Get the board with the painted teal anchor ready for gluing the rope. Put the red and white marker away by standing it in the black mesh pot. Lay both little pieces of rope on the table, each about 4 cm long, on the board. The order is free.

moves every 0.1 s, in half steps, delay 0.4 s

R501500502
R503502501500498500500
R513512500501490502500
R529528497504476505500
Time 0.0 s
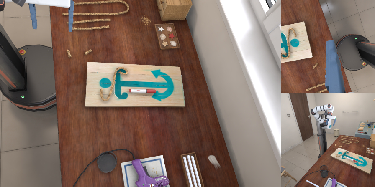C567 R440660367493590457401488489096e385617360

R549550495508462506500
R566572496511448507500
R578594501513432509500
R583614510515420508500
R582630521516412505500
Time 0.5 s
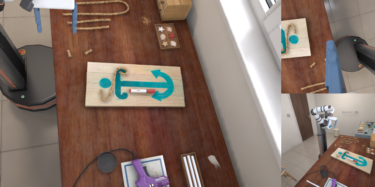C567 R444665366496591458404485476096e388618358

R576642537518404499500
R565646553520402492500
R551644564521408485500
R539638572519416480500
R524626578519424473500
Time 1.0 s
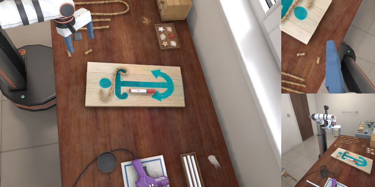C567 R466695368513596475445486418096e403632347

R513608582518434469500
R502590581517444467500
R493572573515454468500
R491554566511462469500
R489540554508470472500
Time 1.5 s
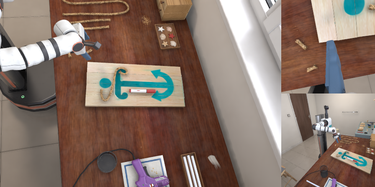C567 R476733385535593511521504402096e409664337

R488526541506480479500
R490516528504488486500
R494508514502494493500
hold
hold
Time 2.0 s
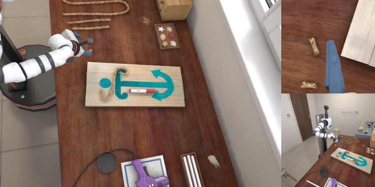C567 R474750402550579536556502417096e402689337

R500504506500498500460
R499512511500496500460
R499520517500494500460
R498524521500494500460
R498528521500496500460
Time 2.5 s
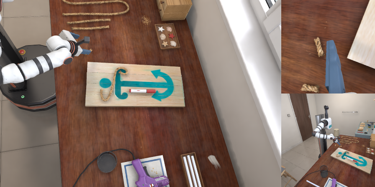C567 R473751404553576539560500420096e399692338

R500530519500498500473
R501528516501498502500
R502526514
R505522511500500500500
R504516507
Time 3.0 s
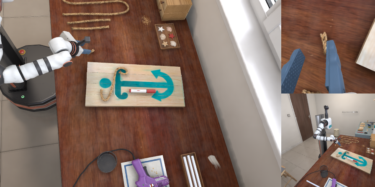C567 R473758409551575542564500423033e394707344

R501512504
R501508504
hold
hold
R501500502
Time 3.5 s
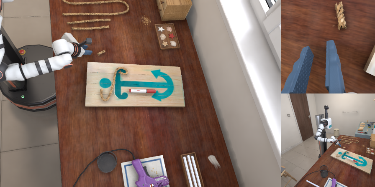C567 R473764411550575542564500423029e390717352

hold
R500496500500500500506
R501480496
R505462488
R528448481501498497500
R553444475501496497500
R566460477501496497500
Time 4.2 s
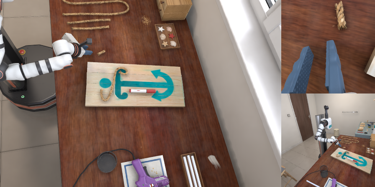C567 R474764411550575542564500423032e390718353

R566480484501496496500
R548498493
R529508499501500497500
R513508502
hold
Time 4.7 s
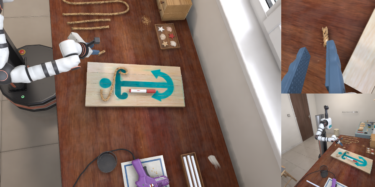C567 R485752405550574545566500425035e399711348

hold
hold
hold
hold
R499498503
hold
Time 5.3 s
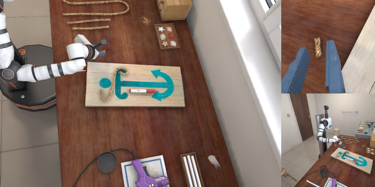C567 R491753405551573546567500426035e403716353

R499500503
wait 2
R497508511500496500497
R496518520
R496530526500496500500
R498538528500496500500
R501536523
R503528516
R503520510
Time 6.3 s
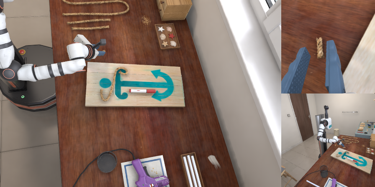C567 R490755407550573547568500427035e402718356

R502514506
hold
hold
hold
R501500502500500500475
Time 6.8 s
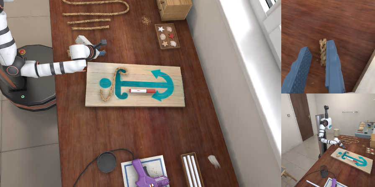C567 R491764412549573548569500428032e402725364

hold
hold
hold
hold
hold
R497490499
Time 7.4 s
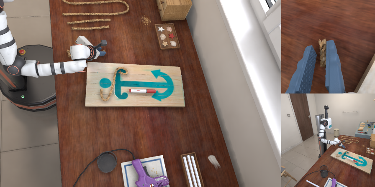C567 R491765412549573548569500428012e402725364

R498472494500498500500
R499456482500492500500
R496444461500484500500
R495448443501478497500
R493462429501474497500
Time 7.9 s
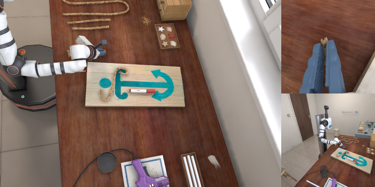C567 R491763412549573548569500428009e402725364

R492480421501472497500
R494498418503472497500
R495516428501476497500
R496534447499484498500
R498540467
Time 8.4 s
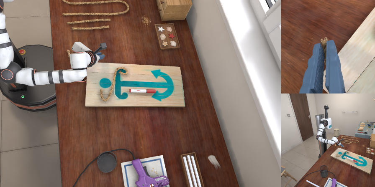C567 R490751397540572557582500442009e404712350

R500534485500498500500
R499522496
hold
hold
R498500501
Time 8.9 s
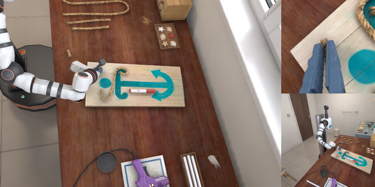C567 R489757382531571564590500456009e406710349

hold
R498500501500500500526
hold
R501500502
R501498502
hold
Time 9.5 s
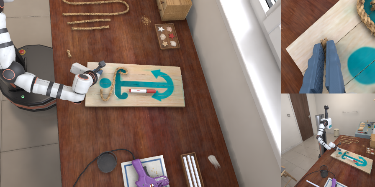C567 R489759381531571564590500456009e406711350

hold
R496490499
R489472497
R474462504498494501500
R452460521498480501500
R438468538498470501500
